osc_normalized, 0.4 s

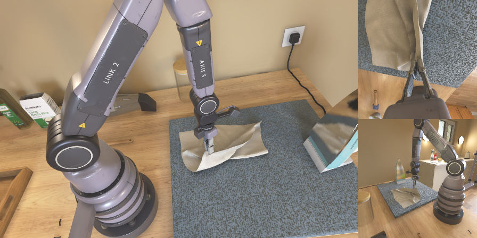R 285 99 116, 1 1 -100, 50 -86 0, 2. Camera 249 -287 651, -6 70 -71, 99 -6 -15

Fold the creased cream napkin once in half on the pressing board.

[-0.166, 0.344, 0.029, 0.007, 0.007, -0.404, 0.99]
